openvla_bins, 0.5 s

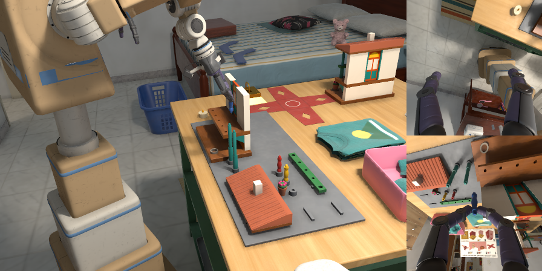R 80 -119 1149, 49 77 41, 0 -47 88, 6, tips 0 -11 145, 0 12 146. L -296 -389 1507, 7 88 47, 56 36 -75, 126, tips 0 75 146, 0 -74 147. Base. Camera 1457, -7 -88 -47

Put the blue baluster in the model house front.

110 132 184 130 149 139 0 128 128 128 128 128 128 128 128 129 128 128 128 255 128 128 128 128 128 128 128 128 128
